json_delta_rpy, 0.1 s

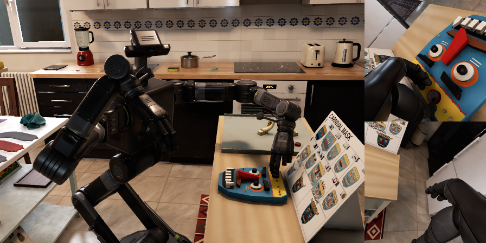R 380 -349 291, 0 0 -100, 100 0 0, 96, tips 15 -12 123, 21 106 124, 4 106 125, -13 107 122, -28 104 102. L 576 97 60, 0 0 -100, -19 98 0, 30, tips 14 -24 125, 24 -69 126, 6 -70 126, -10 -42 57, -22 -41 51. Base. Camera 915 -985 651, -54 77 -34, 82 57 -3

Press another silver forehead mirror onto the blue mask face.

{"right": {"position": {"x": -0.1, "y": -0.4, "z": -0.1}}, "left": {"position": {"x": -3.7, "y": 17.3, "z": 2.9}, "grip": 0.33, "ring": {"ring_x": 0.0, "ring_y": 2.4, "ring_z": 0.8}, "little": {"little_x": 0.2, "little_y": 1.5, "little_z": 3.4}}}
